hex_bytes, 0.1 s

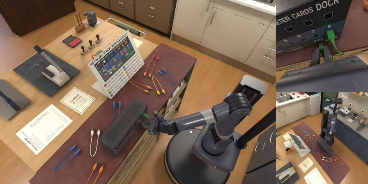R 54 1095 522, -58 71 40, 57 0 82, 15. Base. Camera 2005, 0 82 58, 100 0 0

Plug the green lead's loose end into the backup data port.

8077F8807800800800FF1800800800
